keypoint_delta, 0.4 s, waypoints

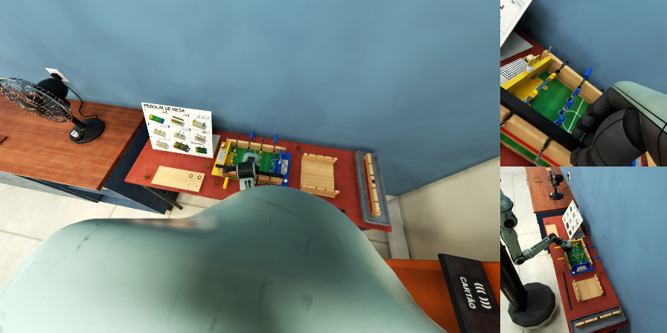R -7 815 415, 1 100 0, 19 0 98, 11, tips 18 37 149, 30 67 150, 8 67 150, -13 52 67. Base. Head 20 62. Camera 945, 0 88 47, 100 0 0

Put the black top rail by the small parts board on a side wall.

R500508500502500511498500489t502513497i499493498m499494498r500500500 B500500500 E499500
